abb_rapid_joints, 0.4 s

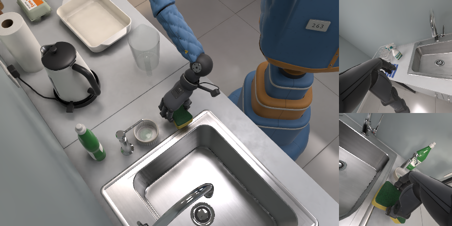R joints 93 87 -120 125 32 -73 109, 377 -484 925, 0 0 -100, 61 -79 0, 45, tips 17 12 124, 26 74 125, 6 73 125, -15 69 122. L joints 121 13 -85 105 -97 95 -88, 432 -22 1260, 0 0 -100, -100 0 0, 96, tips 17 13 122, 29 -106 123, 6 -107 125, -18 -107 121. Torso joints 425. Camera 872 -413 1910, -45 -9 -89, -11 99 -4
T_ROB_R: MoveAbsJ [92.8,86.8,-120.4,125.5,32.2,-73.5,109.1], vmax, fine, tool0;
T_ROB_R: g_MoveTo 45.1;
T_ROB_R: Set_thumb [17.2,12.1,124.3];
T_ROB_R: Set_index [26.0,74.2,125.2];
T_ROB_R: Set_middle [5.6,73.1,125.0];
T_ROB_R: Set_ring [-14.6,69.1,121.6];
T_ROB_L: MoveAbsJ [121.3,13.0,-84.9,105.2,-97.4,95.3,-88.5], vmax, fine, tool0;
T_ROB_L: g_MoveTo 96.0;
T_ROB_L: Set_thumb [16.8,12.6,122.0];
T_ROB_L: Set_index [29.1,-106.0,123.5];
T_ROB_L: Set_middle [5.6,-106.9,124.6];
T_ROB_L: Set_ring [-18.0,-107.0,121.0];
Set_torso [424.6];

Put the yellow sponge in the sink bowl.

T_ROB_R: MoveAbsJ [91.3,70.2,-115.5,111.0,40.2,-73.5,109.8], vmax, fine, tool0;
T_ROB_R: g_MoveTo 30.5;
T_ROB_R: Set_thumb [17.3,21.4,122.7];
T_ROB_R: Set_index [26.0,70.1,124.1];
T_ROB_R: Set_middle [5.6,70.1,124.3];
T_ROB_R: Set_ring [-14.7,66.8,121.2];
T_ROB_L: MoveAbsJ [121.4,13.0,-84.8,105.3,-97.4,95.3,-88.4], vmax, fine, tool0;
